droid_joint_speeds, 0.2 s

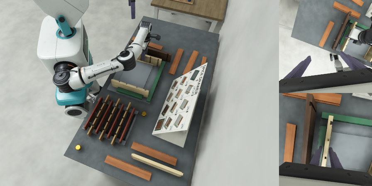R joints 96 -7 -100 59 -79 84 95, 495 80 62, 0 0 -100, -49 -87 0, 31. L joints -33 136 51 91 127 -96 35, 441 290 294, 0 0 -100, 0 -100 0, 128. Torso joints 355. Base. Camera 326 -767 1021, 8 50 -86, 99 -15 0

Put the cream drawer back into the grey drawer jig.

[0.14, 0.01, 0.09, 0.00, 0.08, 0.13, -0.01, 0.76, 0.00, 0.00, 0.00, 0.00, 0.00, 0.00, 0.00, 0.00, 0.000, 0.000, 0.000, 0.00]
